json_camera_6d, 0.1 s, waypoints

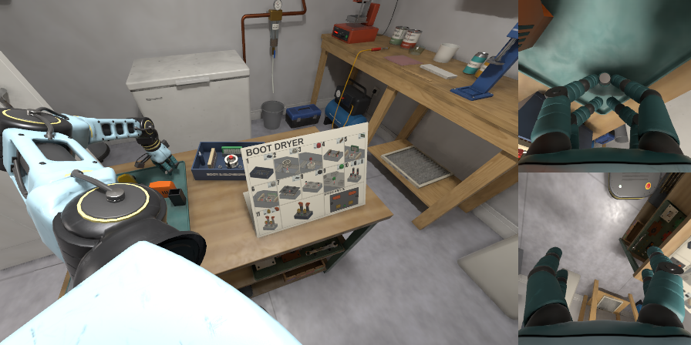R 415 202 212, 0 67 74, -74 -50 45, 112, tips 19 -66 131, 19 66 131, -19 66 131, -19 -66 131. L -374 -18 790, 7 58 81, -86 -38 34, 14, tips 18 15 131, 19 -15 131, -19 -10 129, -19 11 130. Base. Head 42 48. Camera 606, 0 -67 -74
{"right": {"position": [0.415, 0.202, 0.212], "rotation": [-0.671, 0.552, -0.495, -0.742, -0.500, 0.447], "gripper": 0.112, "thumb": [0.019, -0.066, 0.131], "index": [0.019, 0.066, 0.131], "middle": [-0.019, 0.066, 0.131], "ring": [-0.019, -0.066, 0.131]}, "left": {"position": [-0.374, -0.018, 0.790], "rotation": [-0.509, 0.719, -0.473, -0.858, -0.381, 0.344], "gripper": 0.014, "thumb": [0.018, 0.015, 0.131], "index": [0.019, -0.015, 0.131], "middle": [-0.019, -0.010, 0.129], "ring": [-0.019, 0.011, 0.130]}, "base": [0.000, 0.000, 0.000], "head": [0.734, 0.839]}

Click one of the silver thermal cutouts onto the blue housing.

{"right": {"position": [0.415, 0.202, 0.212], "rotation": [-0.671, 0.552, -0.495, -0.741, -0.501, 0.446], "gripper": 0.112, "thumb": [0.019, -0.066, 0.131], "index": [0.019, 0.066, 0.131], "middle": [-0.019, 0.066, 0.131], "ring": [-0.019, -0.066, 0.131]}, "left": {"position": [-0.374, -0.016, 0.795], "rotation": [-0.513, 0.613, -0.601, -0.858, -0.382, 0.342], "gripper": 0.000, "thumb": [0.018, 0.012, 0.129], "index": [0.019, -0.011, 0.129], "middle": [-0.019, -0.010, 0.130], "ring": [-0.019, 0.011, 0.130]}, "base": [0.001, 0.000, 0.000], "head": [0.726, 0.839]}
